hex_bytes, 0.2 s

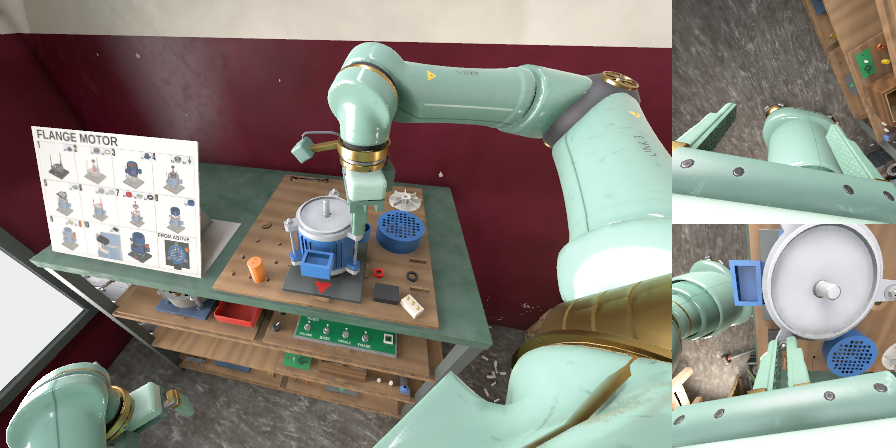R 38 286 310, 1 100 0, -7 0 100, 9. L -334 576 70, 0 100 0, 83 0 56, 110. Base. Head -34 43. Camera 1325, 0 68 74, 100 0 0

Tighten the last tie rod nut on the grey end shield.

7FF8008007FC80C93AFFE800800800800800800000800800800800800
